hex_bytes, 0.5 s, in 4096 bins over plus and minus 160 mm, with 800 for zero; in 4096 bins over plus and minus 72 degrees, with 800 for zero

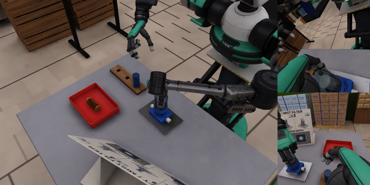R -5 616 795, 37 77 -53, -82 0 -57, 65, tips 15 7 124, 24 86 125, 6 87 125, -9 40 66, -21 39 60. L 59 694 590, 0 100 1, -9 1 -100, 48, tips 15 -13 124, 24 -76 125, 6 -76 125, -11 -43 56, -23 -42 51. Base. Camera 809, -3 74 67, 100 5 0

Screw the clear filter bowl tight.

80080080080080080052D8008008008008008008008008008008008008008008007F88018098008008007417DDA788CE8246CF84C8066BD868800800800800800800800800800
